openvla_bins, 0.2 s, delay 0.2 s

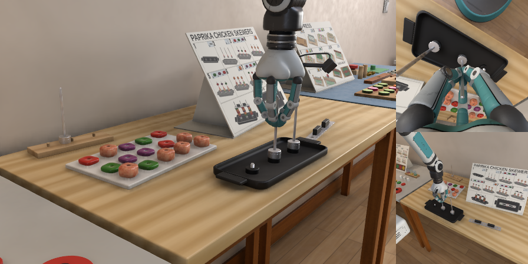R 168 -28 904, -1 96 29, -92 11 -38, 0, tips 0 -7 146, 7 -2 147, 5 7 147, -3 8 146, -8 -1 145. Base. Camera 334, 0 -96 -29

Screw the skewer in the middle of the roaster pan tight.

128 128 127 127 204 150 43 128 128 128 128 128 128 128 128 128 128 128 128 128 127 128 128 128 128
